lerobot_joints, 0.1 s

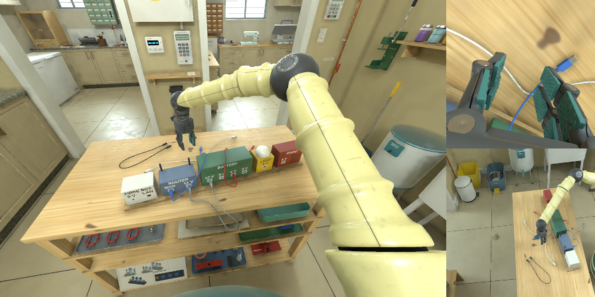R joints 113 7 51 72 -55 -65 22, 873 74 97, 2 1 -100, 47 -88 0, 50. Torso joints 631. Base. Camera 136 -13 632, 78 -11 -62, -14 -99 0
{"j1.pos": 113.0, "j2.pos": 6.7, "j3.pos": 51.2, "j4.pos": 72.5, "j5.pos": -55.0, "j6.pos": -65.0, "j7.pos": 22.3, "grip.pos": 45, "t1.pos": 631.1, "forward.pos": 0.0, "left.pos": 0.0, "turn_left.pos": 0.0}

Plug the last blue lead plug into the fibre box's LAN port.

{"j1.pos": 113.0, "j2.pos": 8.4, "j3.pos": 48.3, "j4.pos": 71.5, "j5.pos": -53.9, "j6.pos": -64.2, "j7.pos": 30.5, "grip.pos": 45, "t1.pos": 630.8, "forward.pos": -0.1, "left.pos": 0.0, "turn_left.pos": 0.0}
